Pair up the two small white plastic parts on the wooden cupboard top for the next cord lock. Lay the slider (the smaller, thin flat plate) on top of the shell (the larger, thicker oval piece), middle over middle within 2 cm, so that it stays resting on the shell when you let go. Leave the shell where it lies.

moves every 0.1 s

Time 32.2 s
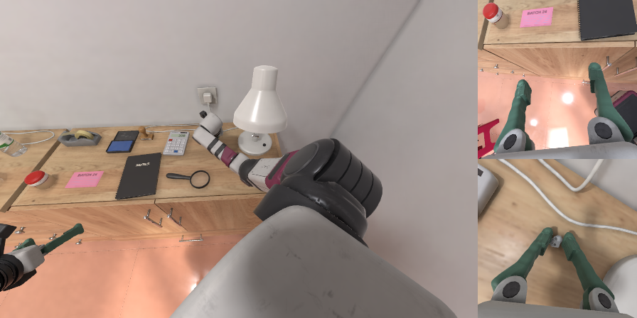C554 R469647395486586550596500528018e513606319 L373622277475573563594502534100e414602193

R500495500
R501490498
R502482495
R504476488500500500532
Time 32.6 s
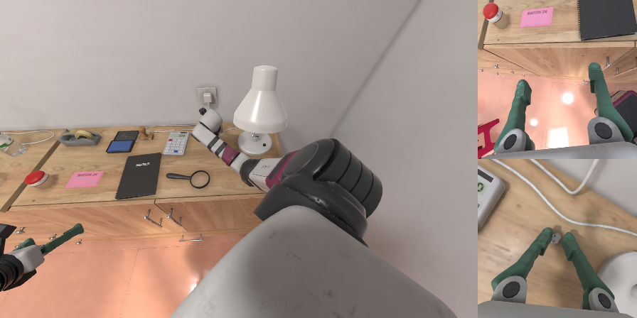C554 R470641394486585550596500528018e514607319 L373622277475573563594502534100e414602193

R506471478
R508471472
R509475470
R508480474499500500500
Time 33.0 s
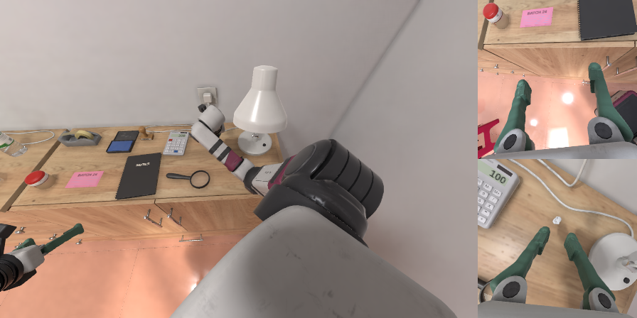C554 R473629382485585550596500528032e516610315 L373622277475573564594502534100e414602193

R506486481
R504492489
R501497495
hold
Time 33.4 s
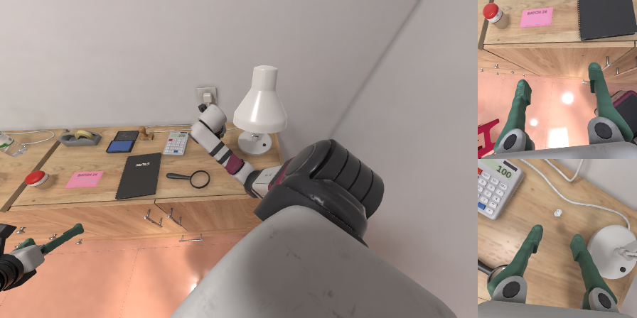C554 R474626377485586550596500528050e516612312 L373622277475573564594502534100e414602193

hold
hold
hold
hold
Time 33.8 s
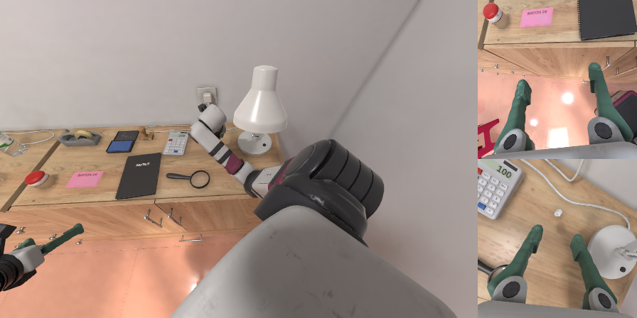C554 R474626377485586549596500528050e516612312 L373622277475573564594502534100e414602193

hold
hold
hold
hold
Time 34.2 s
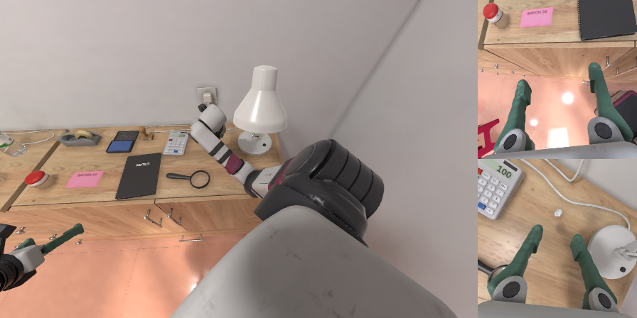C554 R474626377486586549596500528050e516611312 L373622277475573563594502534100e414602193

done
